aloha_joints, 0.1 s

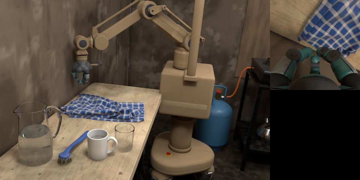R joints -39 58 120 0 90 -51, 573 441 124, 0 0 -100, 0 100 0, 11, tips 0 -17 118, 13 8 119, -13 8 120. Torso joints 64. Camera -14 1713 592, 20 -91 -35, -97 -23 4
[-0.683, 1.016, 2.101, -0.004, 1.570, -0.889, 0.08, 0.000, -0.017, 0.118, 0.013, 0.008, 0.119, -0.013, 0.008, 0.120, 0.064]

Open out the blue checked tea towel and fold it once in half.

[-0.683, 1.016, 2.102, -0.004, 1.570, -0.889, 0.07, 0.000, -0.015, 0.120, 0.013, 0.007, 0.122, -0.013, 0.007, 0.122, 0.064]
